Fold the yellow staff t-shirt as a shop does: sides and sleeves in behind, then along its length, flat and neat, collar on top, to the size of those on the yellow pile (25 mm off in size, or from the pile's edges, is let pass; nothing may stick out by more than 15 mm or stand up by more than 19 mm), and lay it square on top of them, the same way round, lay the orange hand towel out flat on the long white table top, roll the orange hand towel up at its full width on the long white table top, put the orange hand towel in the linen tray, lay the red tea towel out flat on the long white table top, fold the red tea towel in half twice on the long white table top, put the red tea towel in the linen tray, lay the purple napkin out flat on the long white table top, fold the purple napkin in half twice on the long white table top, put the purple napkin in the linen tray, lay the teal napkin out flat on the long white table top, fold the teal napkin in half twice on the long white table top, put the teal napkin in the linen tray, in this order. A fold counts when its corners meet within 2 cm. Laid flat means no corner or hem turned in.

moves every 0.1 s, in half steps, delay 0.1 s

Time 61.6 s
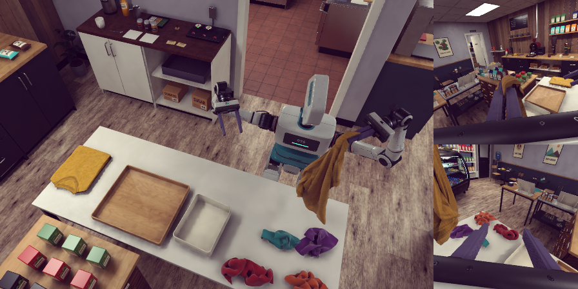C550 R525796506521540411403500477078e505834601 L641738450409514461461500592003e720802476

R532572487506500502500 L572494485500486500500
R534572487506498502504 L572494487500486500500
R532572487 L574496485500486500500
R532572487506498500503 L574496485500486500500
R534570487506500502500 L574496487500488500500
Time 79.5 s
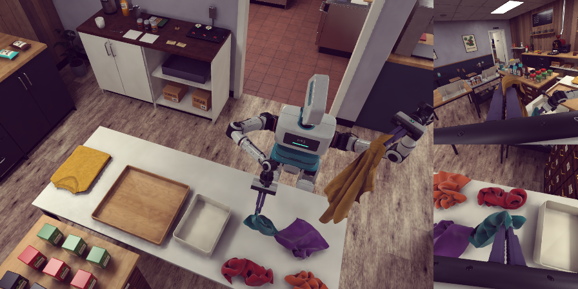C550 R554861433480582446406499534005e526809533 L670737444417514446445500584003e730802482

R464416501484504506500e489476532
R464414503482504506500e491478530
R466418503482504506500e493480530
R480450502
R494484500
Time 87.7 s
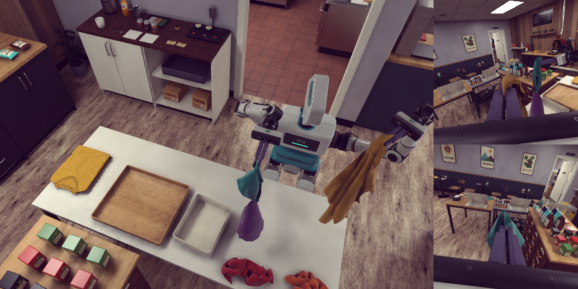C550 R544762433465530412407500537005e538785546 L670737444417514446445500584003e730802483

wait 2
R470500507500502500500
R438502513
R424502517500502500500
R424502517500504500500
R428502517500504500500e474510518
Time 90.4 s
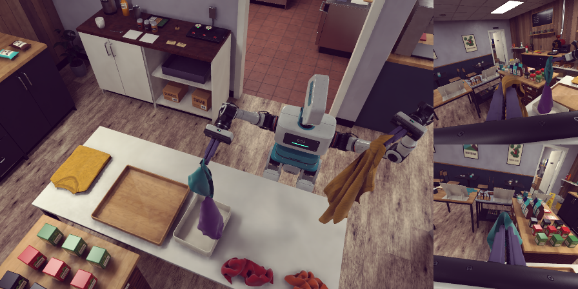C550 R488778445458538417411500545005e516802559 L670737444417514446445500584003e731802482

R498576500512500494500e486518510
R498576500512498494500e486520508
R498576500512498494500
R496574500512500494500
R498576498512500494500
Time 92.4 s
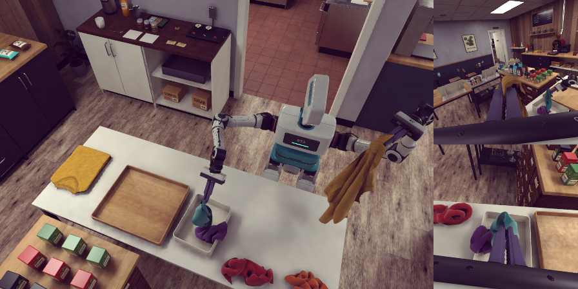C550 R486863445471577443411500545005e506824557 L670737444417514446445500584003e731802482

R498574498510500494500e502512482
R496574498510500494500e502516480
R496576500512500494500
R498576500512500494500
R498574498510500496500
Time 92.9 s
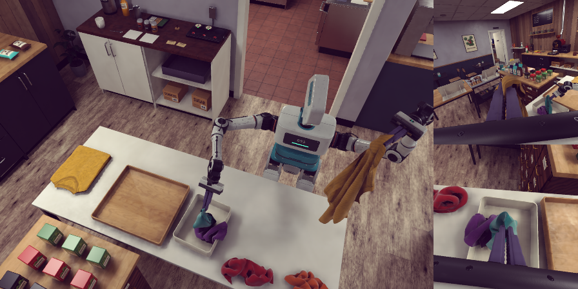C550 R485884444475584451411500545005e507829552 L670737444417514446445500584003e731802482

R496576500510500496500
R496570500510500496500
R498542500506500496500
R500514500
R500500500500500500500
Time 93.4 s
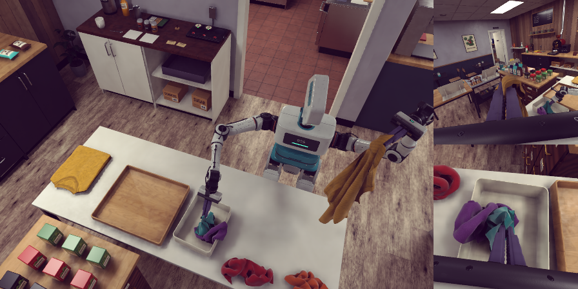C550 R484900444479588458411500545005e508835547 L670737444417514446445500584003e730802482

hold
R500498500
hold
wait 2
R488518514502500500500
R476534526504500498500e494506510
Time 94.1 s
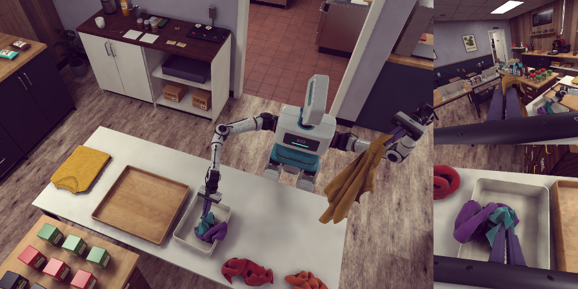C550 R484900445479588458411500545005e508835548 L670737444417514446445500584003e730802482

R473542532506500496500
R475540530506500498500
R477542530506500498500
R476538528506500498518
R486522518
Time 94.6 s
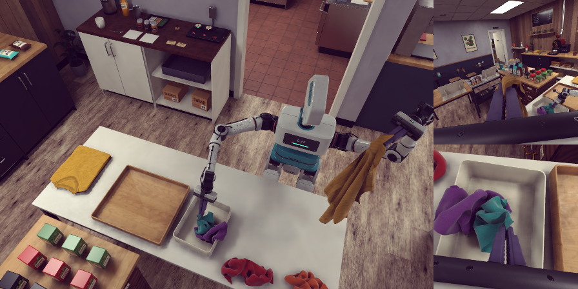C550 R477912453481591463411500545005e507839551 L670737444417514446445500584003e730802483

R496508506
hold
R500500500500500500522
hold
hold
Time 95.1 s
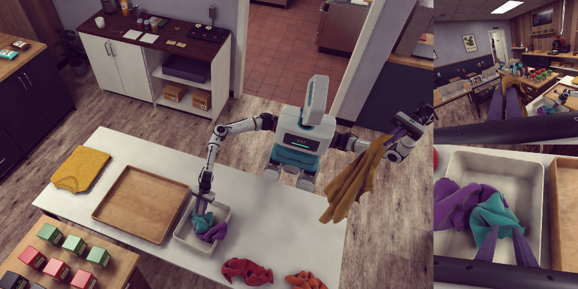C550 R476913455481591464411500545045e506839551 L670737444417514446445500584003e730802483

hold
hold
hold
hold
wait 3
R508470508498498500505
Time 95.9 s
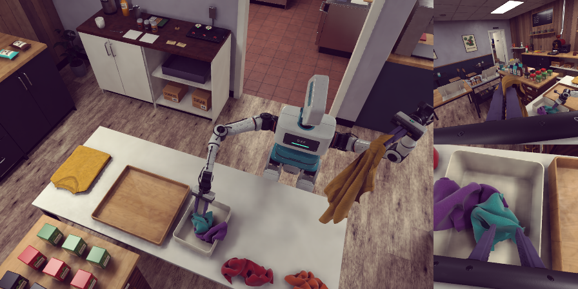C550 R476913455481591464411500545045e506839551 L670737444417514446445500584003e730802483

R514440516494496502503
R516426520492494502500
R518428520494494502505
R516430520496494502500e493476538
R516430520494494502504e495474538
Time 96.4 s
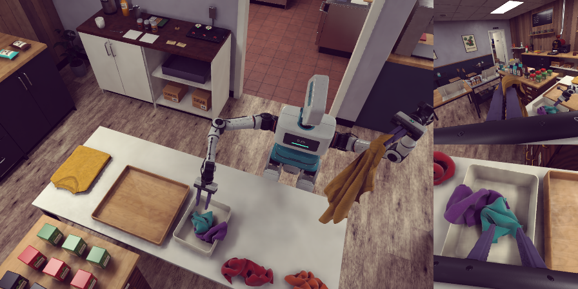C550 R480895460481589458408500540050e503833563 L670736444417514445445500583003e731802482

R516430520494494502500
R520432522494494502500 L496500500
R532430521490488500500 L482500502
R544432523486480496500 L470502505
R552432525484476496500 L464500507
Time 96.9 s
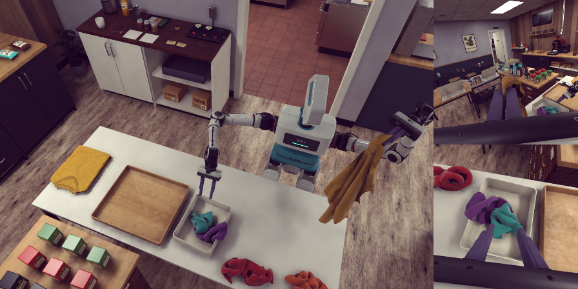C550 R488876465486584448405502530052e502831575 L667737444417514445445500584003e730802482

R554432525484476496503 L462500507
R554432527484476496500 L462502507
R552430527484476496504 L462504507
R552430525484476496500 L462502507
R554432525484476494500 L462500507
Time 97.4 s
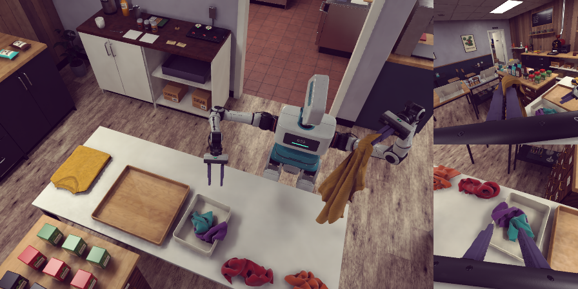C550 R503856473501574433401508507056e502833588 L656737446417514445445500583003e726801480

R554432527486476494500 L462502507
R554430529486476496500 L462502507
R556430529484476496500 L464500507
R556432529484476496503 L464502507
R554432529484476496500 L462502507
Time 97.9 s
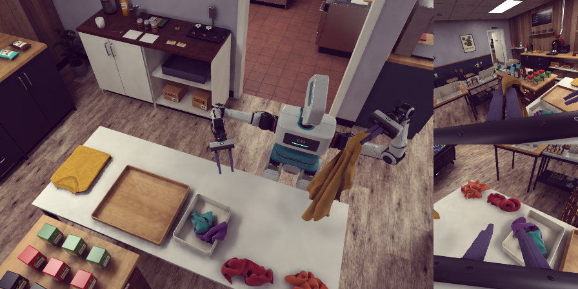C550 R518837481519563425402510483056e503835594 L646738448417514445445500583003e722800478

R552430529484476496504 L462502507e490492500
R552430529484476496500 L462500509
R552430529484476496500 L464500509
R552430529484476494500e504490508 L464500507
R554430529484476494500 L462502505
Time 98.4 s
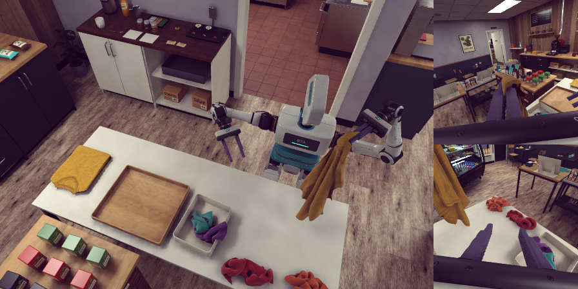C550 R533818489538551423409509461060e504834596 L636738450417514445445500583003e718799478

R557430531482476496505 L462502507
R557432531484476496503 L462502509
R555430533484476496500 L462502507
R555430533482476496500 L464500507
R555430533482476496500 L462500507
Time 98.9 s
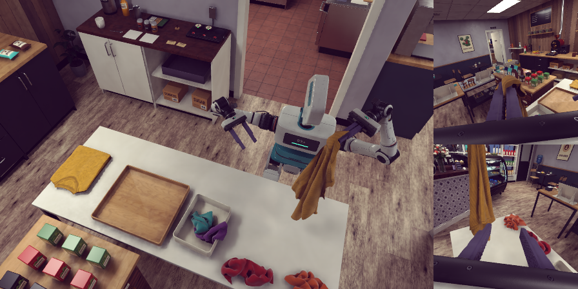C550 R549799498557537426420503440063e504831595 L625739452417514446445500584003e713797477

R551434531484478496500 L466500505
R530460519492486498500 L478500502
R510486508498494498500
hold
R498500500498500500504
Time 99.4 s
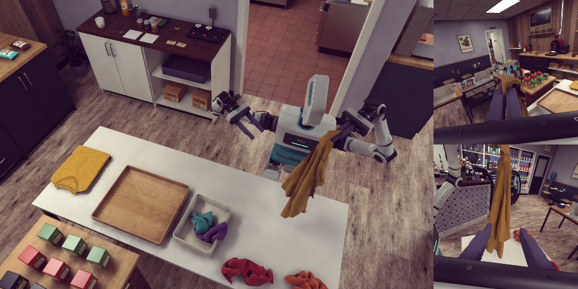C550 R556789502565531431427500431063e504828593 L620739452417514446445500584003e710796477

hold
hold
hold
R500502500502500500504
hold
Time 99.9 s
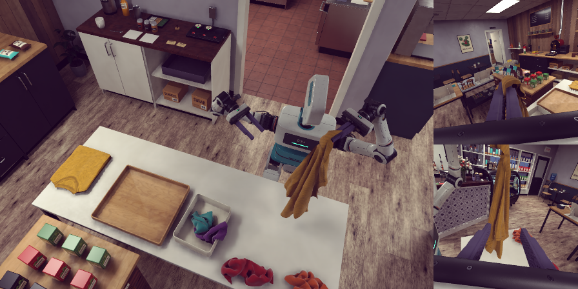C550 R555789502565531431427500431067e504828593 L620739452417514446445500584003e710796477

hold
hold
hold
R500498500498500500503
hold
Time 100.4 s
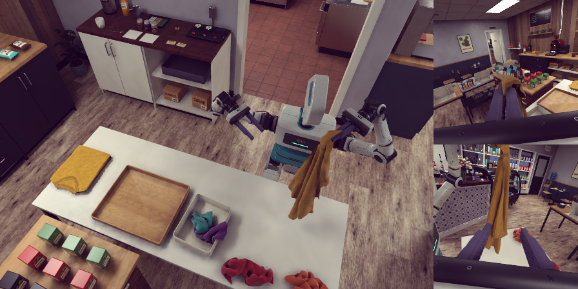C550 R555789502565531431427500431067e504828593 L620739452417514446445500584003e710796477

R500500500
hold
R500500500502500500494
hold
hold
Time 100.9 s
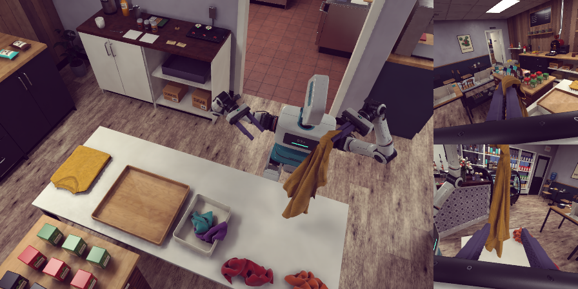C550 R555789502565531431427500431067e504828593 L620739452417514446445500584003e710796477

hold
hold
hold
hold
hold
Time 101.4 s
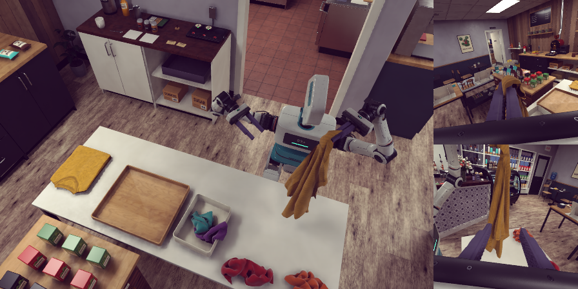C550 R555789502565531431427500431064e504828593 L620739452417514446445500584003e710796477

hold
hold
hold
hold
hold
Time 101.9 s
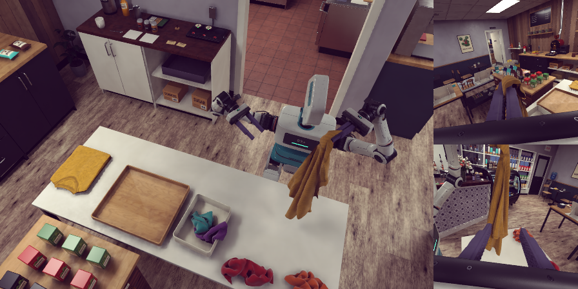C550 R555789502565531431427500431064e504828593 L620739452417514446445500584003e710796477

hold
hold
hold
hold
hold
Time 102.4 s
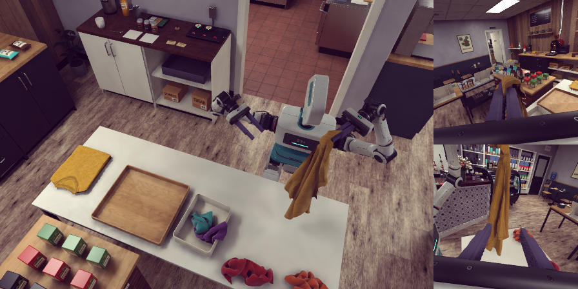C550 R555789502565531431427500431064e504828593 L620739452417514446445500584003e710796477

hold
hold
hold
hold
hold
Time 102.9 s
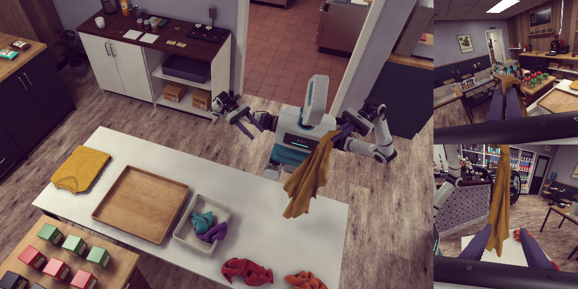C550 R555789502565531431427500431064e504828593 L620739452417514446445500584003e710796477

hold
hold
hold
hold
hold
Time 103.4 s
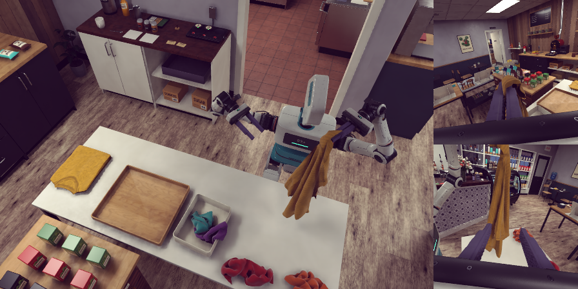C550 R555789502565531431427500431064e504828593 L620739452417514446445500584003e710796477

hold
hold
hold
hold
hold
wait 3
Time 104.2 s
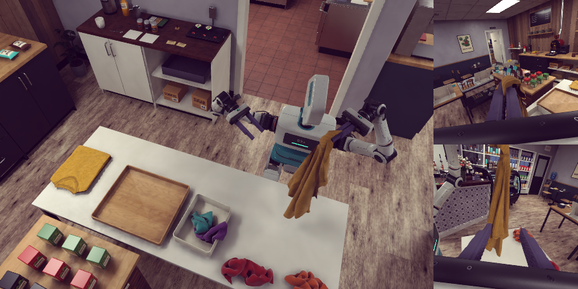C550 R555789502565531431427500431064e504828593 L620739452417514446445500584003e710796477

hold
hold
hold
hold
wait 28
L498500502488502490500
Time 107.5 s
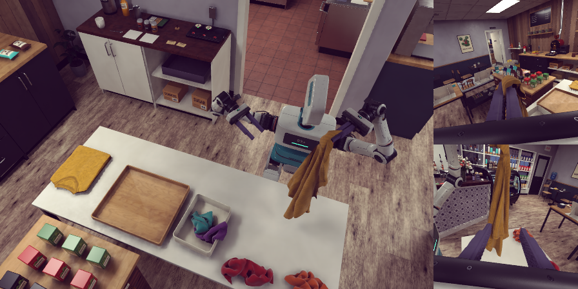C550 R555789502565531431427500431064e504828593 L620739452417514446445500584003e710796477

L496500502476504480500
L494500500472504478500
L494500500470504479500e500492506
L496500500470506477500e500490506
L496500500472506476500
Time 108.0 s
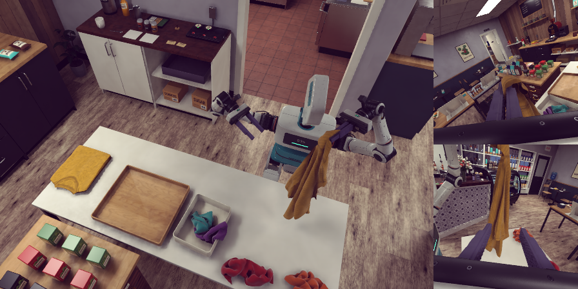C550 R555789502565531431427500431064e504828593 L619740452418517445452533582003e709794478

L494500500472506478500
L494500500472504478500
L496500500472504478500
L496500502472506476500
L496500500472506476500
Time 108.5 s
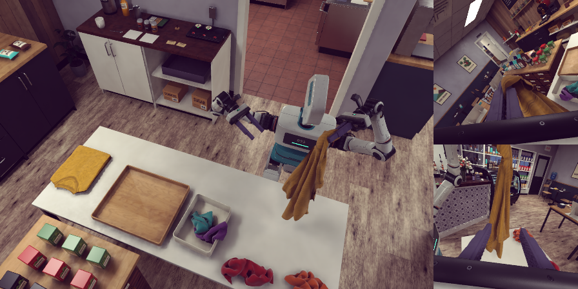C550 R555789502565531431427500431064e504828593 L618740452419520445467563571003e707792479

L494500500470506479500
L494500500470504479500
L494500500472504478500
L496500500472506476500
L496500500472506476500
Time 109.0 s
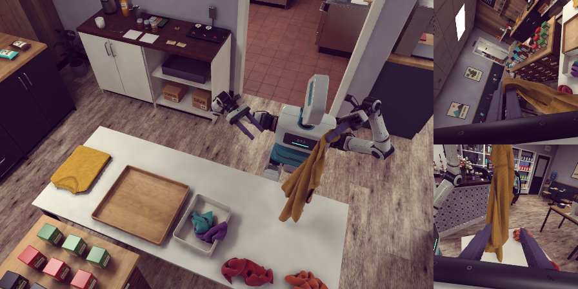C550 R555789502565531431427500431064e504828593 L617740452421521443487585551003e705790480

L496500500472506478500
L496500500472504478500
L496500500472504476500e500490508
L494498500472506476500e500490508
L494498500472506478500e496494506
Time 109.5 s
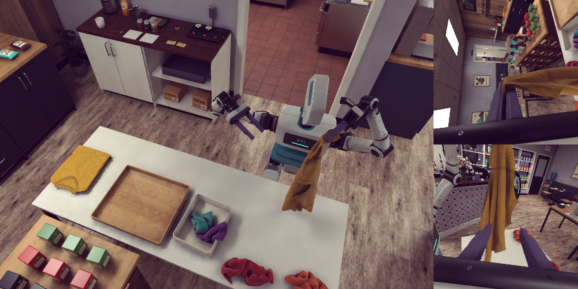C550 R555789502565531431427500431064e504828593 L616740452422523441509596526003e704788481

L496500498472506478500
L496500498472506476500
L496498500472506476500
L496498500472504478500
L496500500472504478500
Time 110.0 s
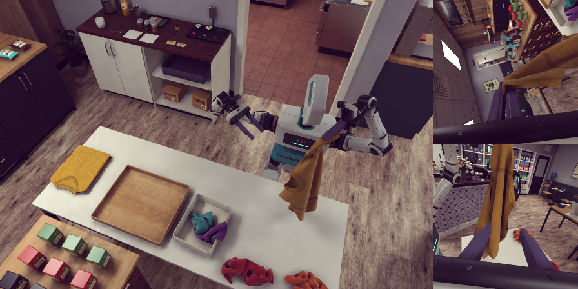C550 R555789502565531431427500431064e504828593 L615740451424523439530595498003e703787482

L494500500472506478500
L494498500472506476500
L494498498472506476500
L496498500472506478500
L496500500470506479500
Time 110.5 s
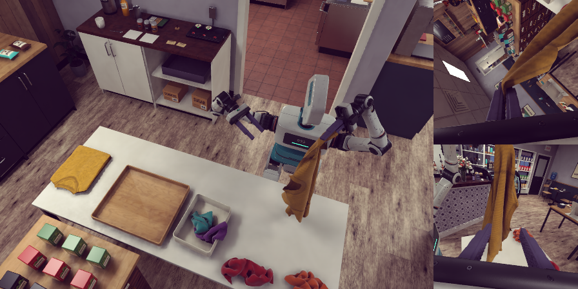C550 R555789502565531431427500431064e504828593 L613740451426522437549582471003e702787483

L496500498470504477500
L496500498472504476500
L494498500472506478500e504496506
L494498502472506478500e506496504
L496498500472506478500
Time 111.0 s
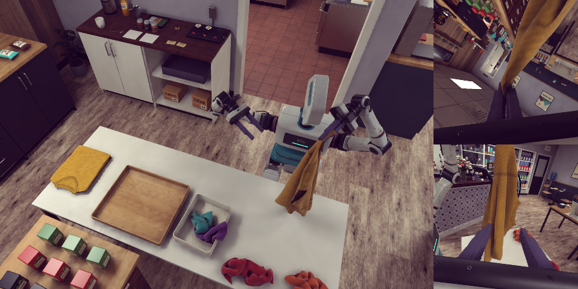C550 R555789502565531431427500431064e504828593 L612739450427520434563559449003e702786483

L496498500472506476500
L496500500472506476500
L494498502472506478500
L494498500474504480500
L498498500484502486500
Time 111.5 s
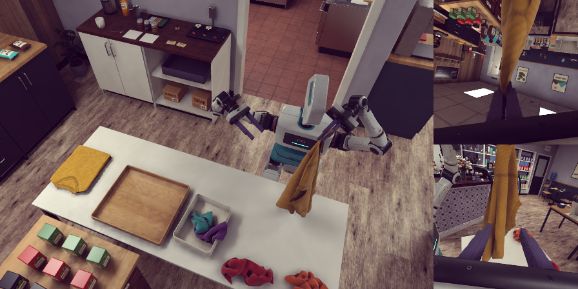C550 R555789502565531431427500431064e504828593 L611739450428518433569529433003e702786483

hold
L500500500
hold
hold
hold
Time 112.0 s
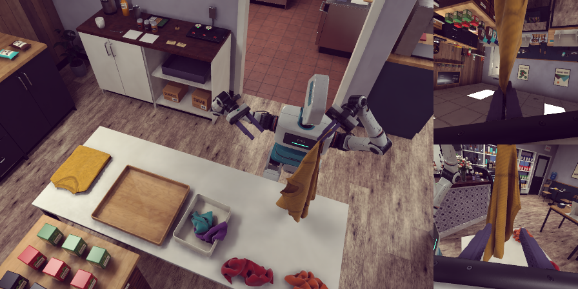C550 R555789502565531431427500431064e504828593 L610739450428518433569525433003e702786483

hold
hold
hold
hold
hold
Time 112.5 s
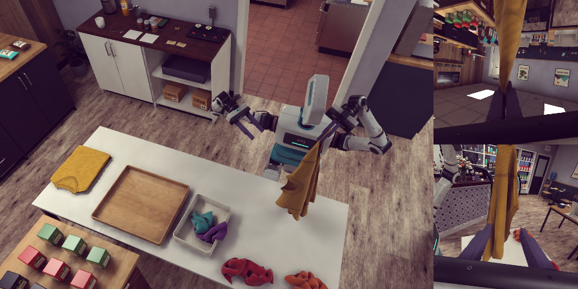C550 R555789502565531431427500431064e504828593 L610739450428518433569526433003e702786483

hold
hold
hold
hold
hold
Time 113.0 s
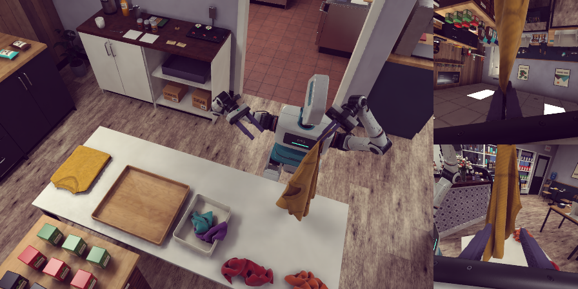C550 R555789502565531431427500431064e504828593 L610739450428518433569526433003e702786483

hold
hold
hold
hold
hold
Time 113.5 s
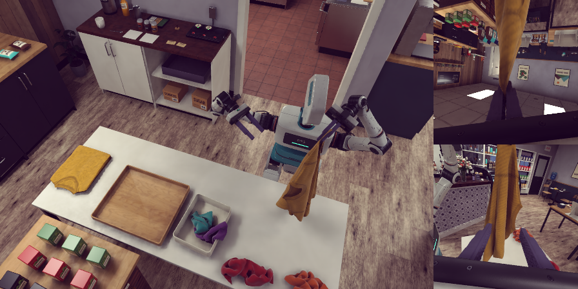C550 R555789502565531431427500431064e504828593 L610739450428518433569526433003e702786483

hold
hold
hold
hold
hold
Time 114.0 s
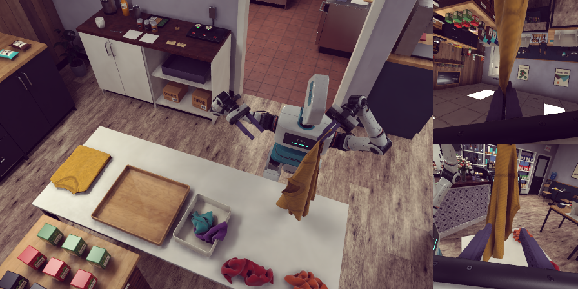C550 R555789502565531431427500431064e504828593 L610739450428518433569526433003e702786483

hold
hold
hold
hold
hold
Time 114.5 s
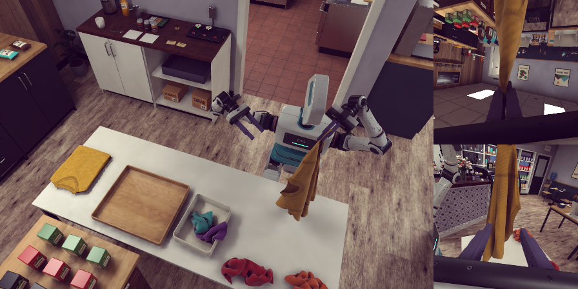C550 R555789502565531431427500431064e504828593 L610739450428518433569526433003e702786483

hold
hold
hold
hold
hold
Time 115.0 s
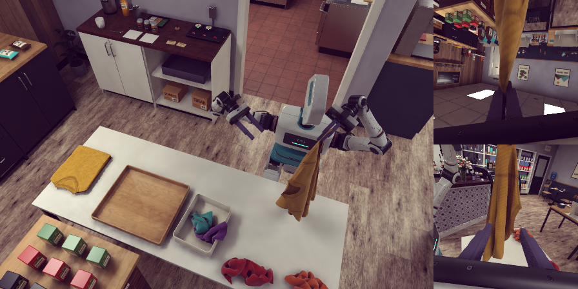C550 R555789502565531431427500431064e504828593 L610739450428518433569526433003e702786483

hold
hold
hold
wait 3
R506534502
R512570504
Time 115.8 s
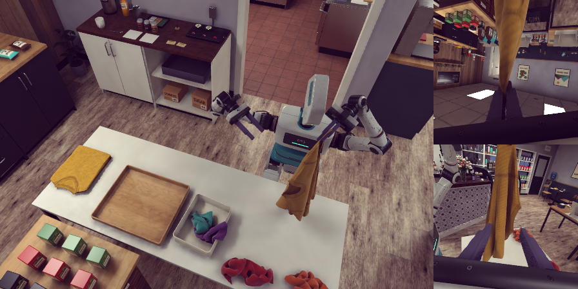C550 R556792502565531431427500431064e504830594 L611739450428518433569526433003e702786483

R512582506502500502500
R510580508
R512582506502500502500
R514582506502500502500
R512582508502500502500
